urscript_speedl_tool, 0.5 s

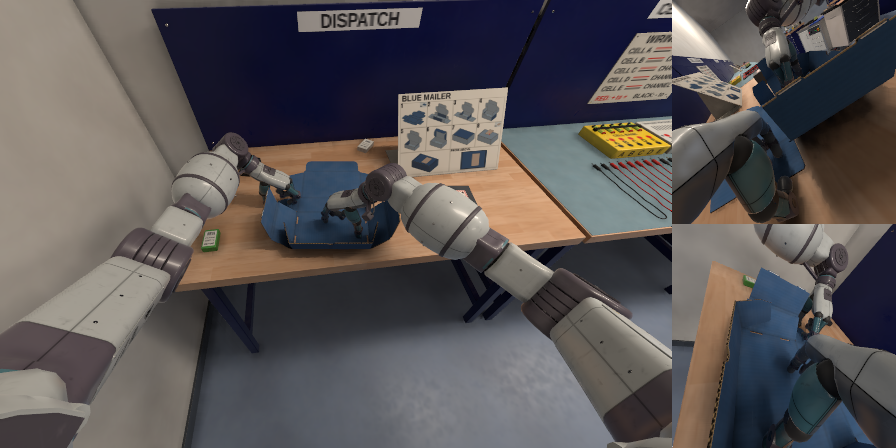R 17 674 574, 0 100 0, -87 0 50, 71, tips 21 -4 153, 20 119 154, 9 55 91. L -191 695 697, 9 100 0, -100 9 0, 20, tips 24 -29 133, 25 -86 135, 9 -54 93. Base. Camera 695, 0 76 65, 100 0 0

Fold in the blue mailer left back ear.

speedl(in_tool([0.000, 0.000, 0.000, 0.00, 0.00, 0.00]), a=5) # right
rq_move(104) # right
set_thumb([0.000, 0.000, 0.000]) # right
set_index([0.000, 0.000, 0.000]) # right
set_middle([0.000, 0.000, 0.000]) # right
speedl(in_tool([0.000, -0.021, -0.016, 0.05, -0.01, 0.00]), a=5) # left
rq_move(208) # left
set_thumb([-0.002, 0.000, 0.002]) # left
set_index([0.001, -0.001, -0.002]) # left
set_middle([0.000, 0.000, 0.000]) # left
set_base([0.000, 0.000, 0.000])
